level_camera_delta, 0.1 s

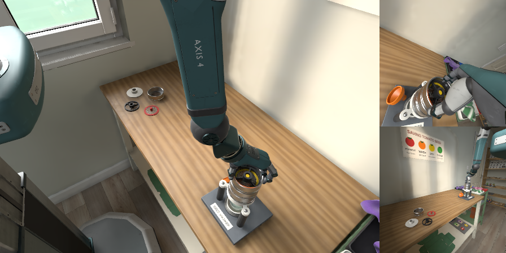R 154 517 314, 0 100 0, 100 0 -1, 69, tips 16 7 126, 21 93 128, 4 90 125. Camera 718, 0 72 69, 100 0 0

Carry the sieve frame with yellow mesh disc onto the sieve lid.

R501496500500500500484t501525497i500488501m501487499
